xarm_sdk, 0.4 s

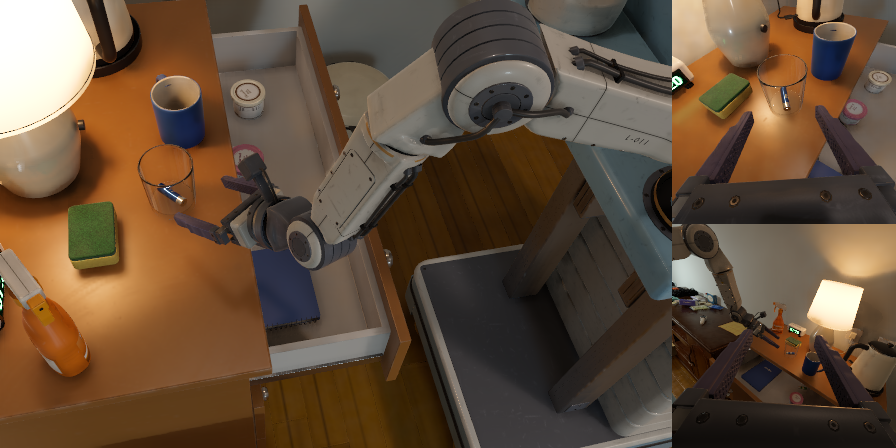R 458 -315 1196, 82 57 -9, 58 -81 8, 80. L 841 -53 905, 52 -68 -52, -80 -60 0, 80. Camera 839 517 1675, -18 -53 -82, -97 22 7
right.set_servo_cartesian([458.1, -314.7, 1196.2, 137.1, -83.2, 78.1])
right.set_gripper_position(850)
left.set_servo_cartesian([840.7, -52.9, 905.1, -179.8, -59.0, -53.2])
left.set_gripper_position(850)

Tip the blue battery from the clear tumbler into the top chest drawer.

right.set_servo_cartesian([458.2, -314.6, 1196.3, 137.1, -83.2, 78.2])
left.set_servo_cartesian([886.2, -113.5, 858.8, -179.7, -59.0, -53.2])
